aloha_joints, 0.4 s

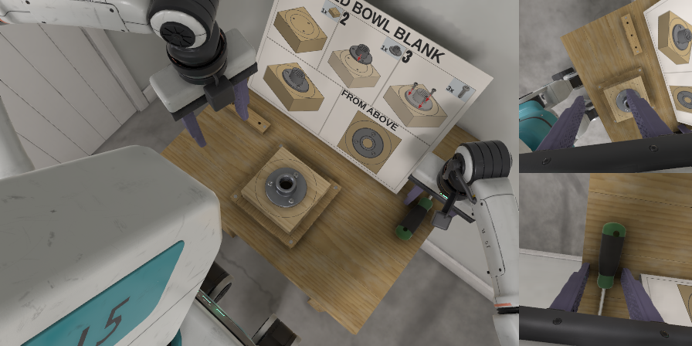R joints 90 31 -91 76 -90 89 -135, 551 -186 816, 0 0 -100, 0 100 0, 53. L joints 149 36 -117 106 137 -91 134, 358 159 1059, 0 0 -100, 97 -25 0, 70. Torso joints 256. Base. Camera 196 -101 1641, 23 25 -94, 65 -76 -5
[2.598, 0.627, -2.040, 1.853, 2.385, -1.585, 2.343, 0.55, 1.569, 0.542, -1.587, 1.330, -1.571, 1.557, -2.350, 0.42, 0.256, 0.000, 0.000, 0.000]

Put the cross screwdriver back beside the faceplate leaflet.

[2.598, 0.627, -2.040, 1.853, 2.385, -1.585, 2.343, 0.55, 1.605, 0.544, -1.570, 1.330, -1.550, 1.597, -2.352, 0.42, 0.256, 0.000, 0.000, 0.000]
